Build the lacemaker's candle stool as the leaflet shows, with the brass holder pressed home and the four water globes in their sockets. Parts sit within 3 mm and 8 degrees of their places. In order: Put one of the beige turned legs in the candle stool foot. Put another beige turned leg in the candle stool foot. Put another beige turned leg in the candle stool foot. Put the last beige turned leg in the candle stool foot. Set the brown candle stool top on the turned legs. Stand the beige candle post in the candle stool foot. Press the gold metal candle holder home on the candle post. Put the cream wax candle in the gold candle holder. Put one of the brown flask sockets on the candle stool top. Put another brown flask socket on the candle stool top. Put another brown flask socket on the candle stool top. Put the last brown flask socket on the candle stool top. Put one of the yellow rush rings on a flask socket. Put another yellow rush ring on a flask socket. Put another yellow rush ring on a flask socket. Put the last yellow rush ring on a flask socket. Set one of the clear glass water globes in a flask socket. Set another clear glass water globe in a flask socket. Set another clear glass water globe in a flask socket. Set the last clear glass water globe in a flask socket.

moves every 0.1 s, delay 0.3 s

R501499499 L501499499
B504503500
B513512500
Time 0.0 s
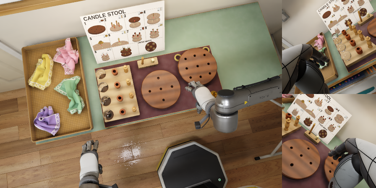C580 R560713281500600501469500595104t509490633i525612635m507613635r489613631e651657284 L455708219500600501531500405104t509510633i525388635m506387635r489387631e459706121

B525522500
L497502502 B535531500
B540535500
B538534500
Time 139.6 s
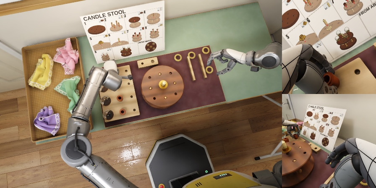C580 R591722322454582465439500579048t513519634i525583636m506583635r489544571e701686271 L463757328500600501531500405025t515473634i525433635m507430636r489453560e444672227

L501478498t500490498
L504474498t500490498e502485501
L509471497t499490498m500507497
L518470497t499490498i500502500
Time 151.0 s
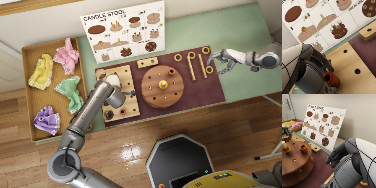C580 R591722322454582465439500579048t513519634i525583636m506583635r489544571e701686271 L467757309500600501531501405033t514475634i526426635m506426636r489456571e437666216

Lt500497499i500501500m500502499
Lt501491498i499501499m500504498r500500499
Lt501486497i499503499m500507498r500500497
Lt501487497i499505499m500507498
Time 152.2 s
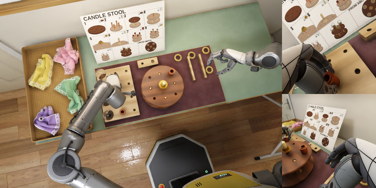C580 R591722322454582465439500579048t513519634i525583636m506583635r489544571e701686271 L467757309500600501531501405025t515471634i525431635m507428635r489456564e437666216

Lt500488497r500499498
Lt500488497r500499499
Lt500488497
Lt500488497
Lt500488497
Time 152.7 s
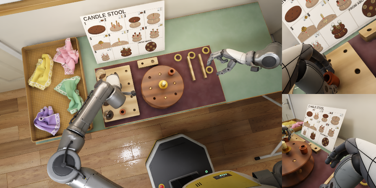C580 R591722322454582465439500579048t513519634i525583636m506583635r489544571e701686271 L467757309500600501531501405025t515471634i525431635m507428635r489454561e437666216

Lt500488497
Lt500488497
Lt500488497
Lt500488497
Lt500488497
L500498499t500488497
L500496499t500488497
L500493499t500488497
L500489499t500488497
L500484499t500488497
L500479498t499488497
L501475499t499488497
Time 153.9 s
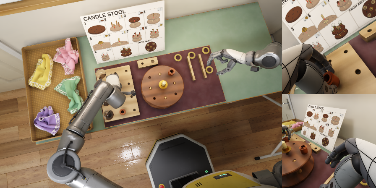C580 R591722322454582465439500579048t513519634i525583636m506583635r489544571e701686271 L467755309500600501531501405025t515471634i525431635m507428635r489454560e437665215

L504471500t499488497
L510469501t499488497i500504499
L517467502t499488497e507483507
L525468504t499488497
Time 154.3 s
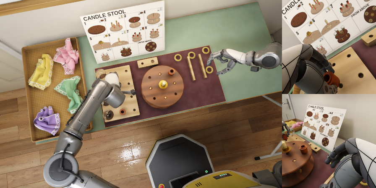C580 R591722322454582465439500579048t513519634i525583636m506583635r489544571e701686271 L467747309500600501531501405025t515471634i525431635m507428635r489454560e436661213

L534471505t499487497i499505499
L541477506499500501500t499487497
L544483507t499486497
L545489507500500501500t499486497m500508498
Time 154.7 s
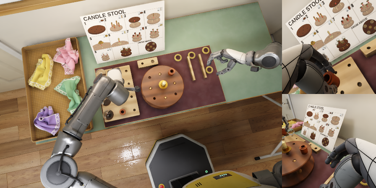C580 R591722322454582465439500579048t513519634i525583636m506583635r489544571e701686271 L473734310500600501531501405025t515471634i526431635m507428635r489454560e438654215

L543495506500500501500t499486497
L539498505500500502500t499486496
L534500503t499487497m499509497
L530500503t499487497
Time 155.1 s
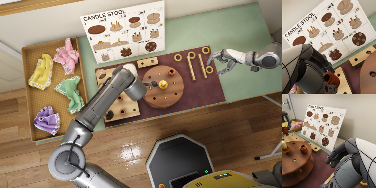C580 R591722322454582465439500579048t513519634i525583636m506583635r489544571e701686271 L491727313499600500531501405025t515471634i526431635m507428635r489454560e446651225

L525501502t499487497
L519504501500500500500t499486497
L512507501t499486496
L506508500t499486496
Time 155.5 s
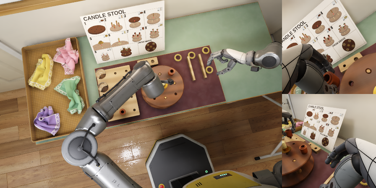C580 R591722322454582465439500579048t513519634i525583636m506583635r489544571e701686271 L506727316497600500531501405025t515471634i526431635m506428636r489454560e454650234

L502507499t499486496
L500504498t499487497
Lt499487497
Lt499487497
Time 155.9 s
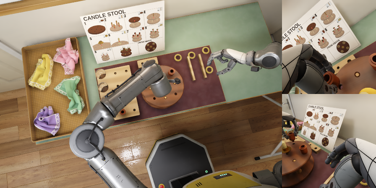C580 R591722322454582465439500579048t513519634i525583636m506583635r489544571e701686271 L512729317497600500531501405025t515470634i526431635m506428636r489454560e458652239

Lt499486496
Lt499486496
Lt498486497
Lt498487497
L499499499t498487497
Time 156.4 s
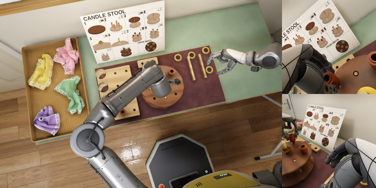C580 R591722322454582465439500579048t513519634i525583636m506583635r489544571e701686271 L512731317497600500531501405025t515471634i526431635m506428636r489454560e458652239

Lt498486496
Lt498486496
Lt498486496
Lt498487497
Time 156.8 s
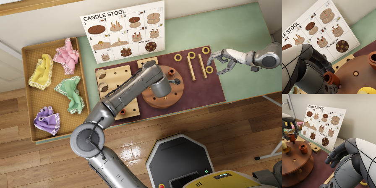C580 R591722322454582465439500579048t513519634i525583636m506583635r489544571e701686271 L512731317497600500531501405025t515471634i526431635m506428636r489454560e458652239

L499499498500500501500t498487497
Lt498487497
L500500497t498486496
L500501496t498486496e503498502
L499502496500500501500t498486496
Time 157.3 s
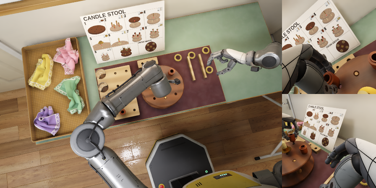C580 R591722322454582465439500579048t513519634i525583636m506583635r489544571e701686271 L512731317496600500531501405025t515471634i526431635m506429636r489454560e458652239

L499502498t498487497
L500504498t497487497
L500505498t497487497
L499505498t497486496
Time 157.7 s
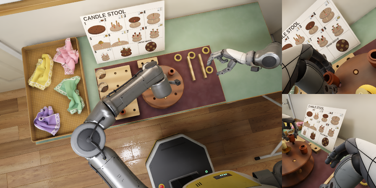C580 R591722322454582465439500579048t513519634i525583636m506583635r489544571e701686271 L512732316495600500531501405025t515471634i526431635m506429636r489454560e459651239

L499504499t497486496
L499504499t497486496
L500504499t497487497
L500504498t497487497
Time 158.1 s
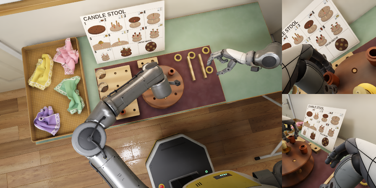C580 R591722322454582465439500579048t513519634i525583636m506583635r489544571e701686271 L512734316495600500531501405025t515471634i526431635m506429636r489454560e459652240

Lt497487497
Lt497486496
Lt497486496
Lt497486496
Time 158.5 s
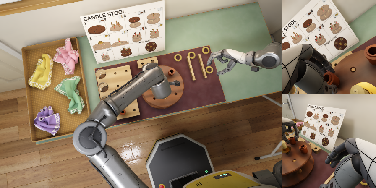C580 R591722322454582465439500579048t513519634i525583636m506583635r489544571e701686271 L512736316495600500531501405025t515471634i526431635m506429636r489454560e459653240

L499499499t497490497i500503499m500507497
Lt499497499i500501499m500502499
Lt500501500i500499500m500499500
hold
Li500499500m500499500
Lt500501500i500499500m500499500
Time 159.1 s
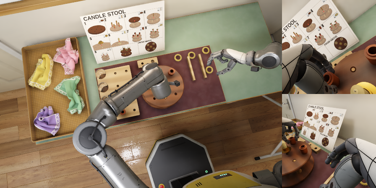C580 R591722322454582465439500579048t513519634i525583636m506583635r489544571e701686271 L512736316495600500531501405026t515471634i526431635m506428636r489454560e459654240

Lt500503500i500497500m500497500
Lt499506500i500493501m500494500r500501503
Lt499508500i500490501m500492500r500502506
Lt499509500i500489500m500490500r500503507
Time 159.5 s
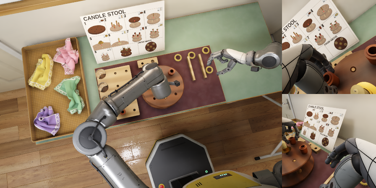C580 R591722322454582465439500579048t513519634i525583636m506583635r489544571e701686271 L512736316495600500531501405029t515473634i526429635m506426636r489454560e459654240

Lt499507500i500491500r500501506
Lr500500505
Lr500500503
hold
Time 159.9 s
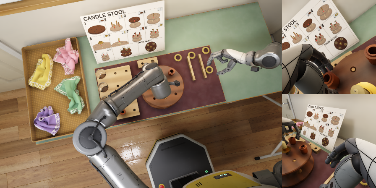C580 R591722322454582465439500579048t513519634i525583636m506583635r489544571e701686271 L512736316495600500531501405050t513482634i526417636m506416636r489457567e459654240

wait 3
L499496498
L499492498
L499485498
L499479498
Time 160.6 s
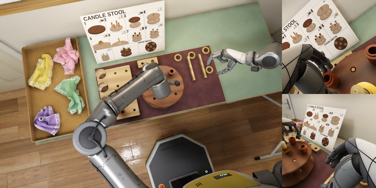C580 R591722322454582465439500579048t513519634i525583636m506583635r489544571e701686271 L512736316495600500531501405055t513485634i526413636m506413636r489457571e459654240

L494475495
L488476491
L475485484500500499500
L464496477
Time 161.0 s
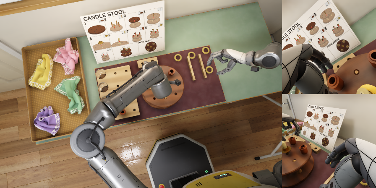C580 R591722322454582465439500579048t513519634i525583636m506583635r489544571e701686271 L512729315495600500531501405055t513485634i526413636m506413636r489457571e458651239

L457504473500500499500
L457506474500500498500
L459509474
L460512475500500498500
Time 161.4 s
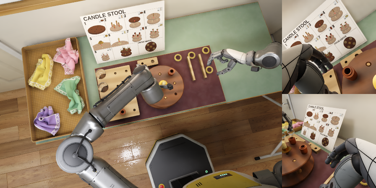C580 R591722322454582465439500579048t513519634i525583636m506583635r489544571e701686271 L503725310496600500531501405055t513485634i526413636m506413636r489457571e450647229

L461518475
L463522477500500498500
L469527481
L477530485e492511487
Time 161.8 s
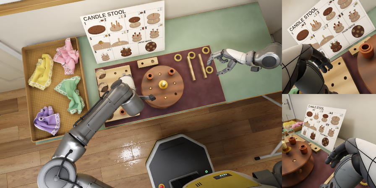C580 R591722322454582465439500579048t513519634i525583636m506583635r489544571e701686271 L484729298498600501531501405055t513485634i526413636m506413636r489457571e439649213

L485532490
L492531494
L497528497
L500523499
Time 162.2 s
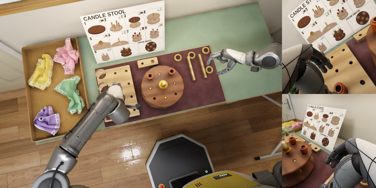C580 R591722322454582465439500579048t513519634i525583636m506583635r489544571e701686271 L472741291500600501531501405055t513485634i526413636m506413636r489457571e433654202

L501518499
L500514499
L500509499
L500506499
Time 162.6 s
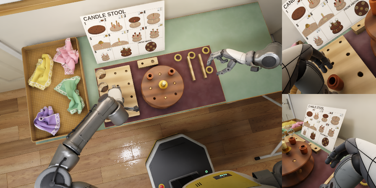C580 R591722322454582465439500579048t513519634i525583636m506583635r489544571e701686271 L471753290500600500531500405055t513485634i526413636m506413636r489457571e432659204

hold
hold
hold
hold
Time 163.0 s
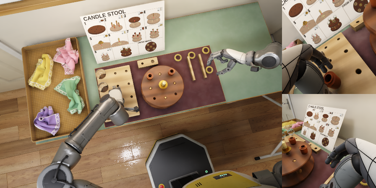C580 R591722322454582465439500579048t513519634i525583636m506583635r489544571e701686271 L471757290500600500531500405055t513485634i526413636m506413636r489457571e432662205

hold
L501499499
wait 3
Lt501496500i500504500m501504500
L501499499t501494500i500506500m501506500
Lm500506500
Lt501496500i500506500m500506500
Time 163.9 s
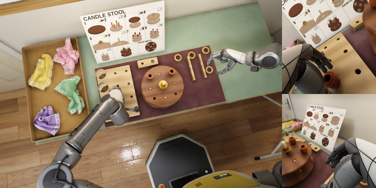C580 R591722322454582465439500579048t513519634i525583636m506583635r489544571e701686271 L471757290500600501531501405055t513485634i526413636m506413636r489457571e432662205

Lt501496500i500506500m500506500
Lt501496500i500507500m500506500
Lt501496500i500507499m500506499
Lt501496500i500507499m500506499
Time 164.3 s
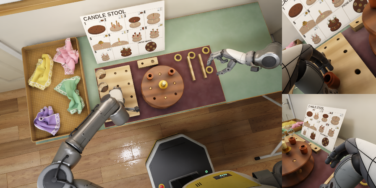C580 R591722322454582465439500579048t513519634i525583636m506583635r489544571e701686271 L471757290500600501531501405043t514479634i526420636m507421636r489457571e432662205

Lt501496500i500506500m500506500
Lt500501500m500501500
Lt500499500i499500500m500501500
L500500499t501493498i499501499m500503498
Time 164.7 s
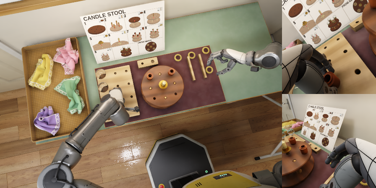C580 R591722322454582465439500579048t513519634i525583636m506583635r489544571e701686271 L471757290500600501531501405029t514475634i526429635m507428635r489457571e432662205

Lt501487498i499504499m500506498r500500497
Lt501489498
Lt501490498r500500497
Lt500491498r500500497
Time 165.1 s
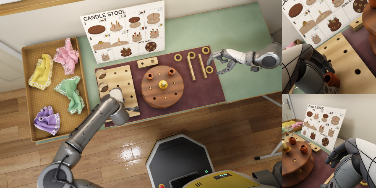C580 R591722322454582465439500579048t513519634i525583636m506583635r489544571e701686271 L471757290500600501531501405029t514475634i526431636m507429636r489457571e432663205

Lt500491498r500500497
Lt500491498r500500497
Lt500491498r500499497
Lt500491498r500499497
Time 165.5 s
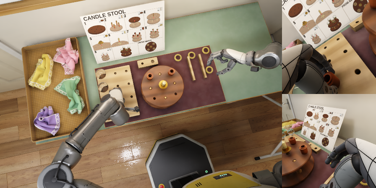C580 R591722322454582465439500579048t513519634i525583636m506583635r489544571e701686271 L471757290500600501531501405026t515473634i525432636m507430636r489457567e432663205

Lt500491498
Lt500491498r500499498
Lt500491498
Lt500491498r500499499
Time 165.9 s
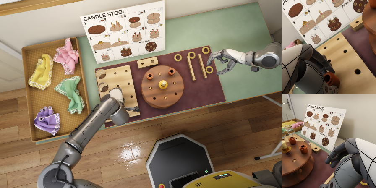C580 R591722322454582465439500579048t513519634i525583636m506583635r489544571e701686271 L471757290500600501531501405026t515473634i525432636m507430636r489456563e432663205

Lt500491498r500498499
Lt500491498
Lt500491498
Lt500491498
Lt500491498
Lt500491498
L501497498t500491498
L501493498t500491498
L500488499t499491498
L500484499t499491498
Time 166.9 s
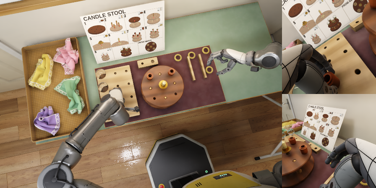C580 R591722322454582465439500579048t513519634i525583636m506583635r489544571e701686271 L471757290500600501531501405026t515473634i525432636m507430636r489453560e432663205

L501480499t499491498
L502476498t499491498
L505472498t499491498e502484497
L512471495t499491498
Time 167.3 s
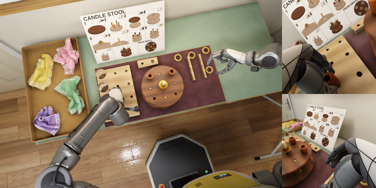C580 R591722322454582465439500579048t513519634i525583636m506583635r489544571e701686271 L471752290500600501531501405026t515473634i525432636m507430636r489453560e432660204

L521471493t499490498m499507498
L529473491t499490498
L537477489t499489497i500505498
L542481488t499487497i500506498m500508497
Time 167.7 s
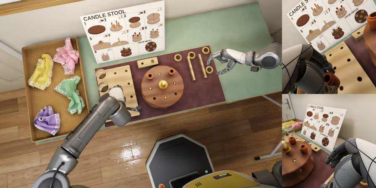C580 R591722322454582465439500579048t513519634i525583636m506583635r489544571e701686271 L475740289500600501531501405026t515473634i525432636m507430636r489453560e433654202

L544484489t499486497
L545485492t499486497e517491531
L547488496t499486497
L548491501t499486497
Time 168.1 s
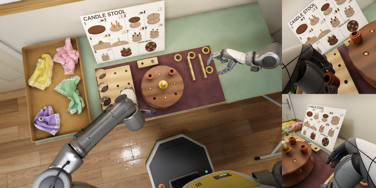C580 R591722322454582465439500579048t513519634i525583636m506583635r489544571e701686271 L488732285500600501531501405025t515473634i526433635m506430636r489453560e435650206

L548496505t499487497
L547497509t499487497
L547498510t499487497e537500541
L544499510t499486497
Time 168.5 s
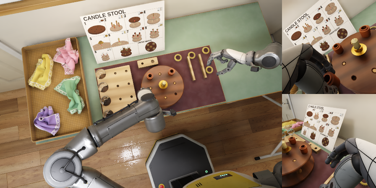C580 R591722322454582465439500579048t513519634i525583636m506583635r489544571e701686271 L510727284500600501531501405025t515472634i526433635m507430636r489453560e443647220

L541499509t499486497
L537499509t499487497
L533500508t499487497
L528501507t499487497
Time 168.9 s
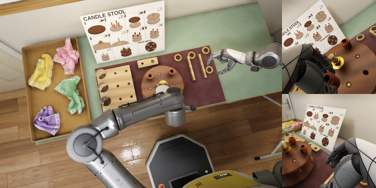C580 R591722322454582465439500579048t513519634i525583636m506583635r489544571e701686271 L529727289500600500531500405025t515472634i526433635m507430636r489453560e458647237

L524501505t499488497i499504499m500507497
L518503504t498491498i499503499m500506498
L511507502t498491498
L505509500t498491498
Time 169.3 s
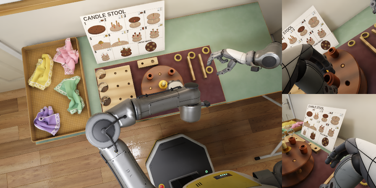C580 R591722322454582465439500579048t513519634i525583636m506583635r489544571e701686271 L541727293499600500531500405025t515472634i526433635m507430636r489453560e470648247

L501506499t498491498i499503499
L500503499t498491498
Lt498491498
Lt498491498
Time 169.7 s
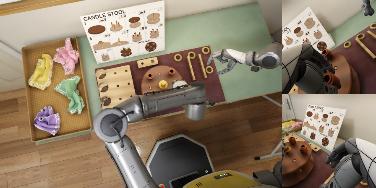C580 R591722322454582465439500579048t513519634i525583636m506583635r489544571e701686271 L547730294499600500531500405025t515473634i526433635m507430636r489453560e475650251

L499499498t498491498
Lt498491498
L499500498500500501500t498491498
L499501499500500502500t498491498
L500501499500500503500t498491498
L500501499501500503500t498491498
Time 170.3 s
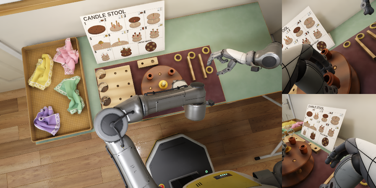C580 R591722322454582465439500579048t513519634i525583636m506583635r489544571e701686271 L547731294500600501531501405025t515473634i526433635m507430636r489453560e475651251

L499502499501500502500t498491498
L499504499t498491498
L499504499t498491498i500502500
L499504498t498491498
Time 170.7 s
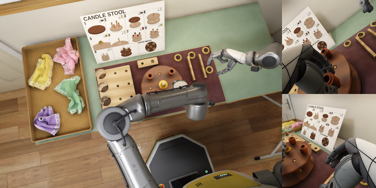C580 R591722322454582465439500579048t513519634i525583636m506583635r489544571e701686271 L547732294496600501531502405025t515473634i526433635m507430636r489453560e477651252

L499504498t498491497
L500505498t498491498i499502499m500506497
L500505499t498491498
L500504499t497491498
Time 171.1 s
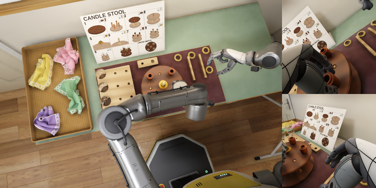C580 R591722322454582465439500579048t513519634i525583636m506583635r489544571e701686271 L547734294495600501531502405025t515473634i526433635m507430636r489453560e478652253

L499503499t497491498
Lt497491498
Lt497491498
Lt497491498
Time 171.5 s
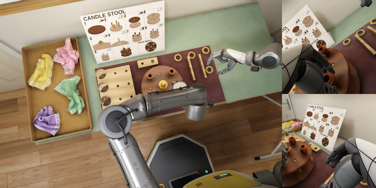C580 R591722322454582465439500579048t513519634i525583636m506583635r489544571e701686271 L547736294495600501531502405025t515473634i526433635m507430635r489453560e478653253

Lt497491498
Lt497491498
Lt497491498
L499499498t497491498
Lt497491498
Lt497491498
Lt497491498
Lt497491498
Lt498493499m500504499
Lt499498500i500501500m500502500
Lt500501500i500499500m500499500
hold
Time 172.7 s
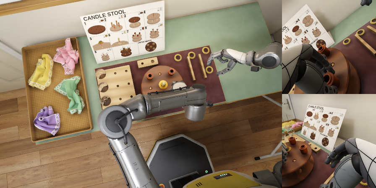C580 R591722322454582465439500579048t513519634i525583636m506583635r489544571e701686271 L547736294495600501531502405025t515473634i526433635m507430635r489453560e478653253

L499500499i500499500
Lt500501500i500499500m500499500
Lt500503500i500497500m500497500
Lt499507500i500491500m500492500r500502503
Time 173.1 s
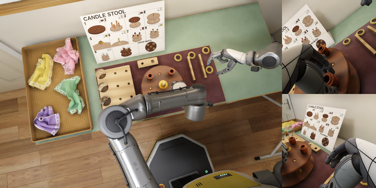C580 R591722322454582465439500579048t513519634i525583636m506583635r489544571e701686271 L547736294495600501531502405028t514474634i526432635m507429635r489453560e478653253

Lt499508500i500487501m500490500r500503507
Lt499509500i500486501m500489500r500503507
Lt499505500i500491500r500501506
Lt500502500r500500504
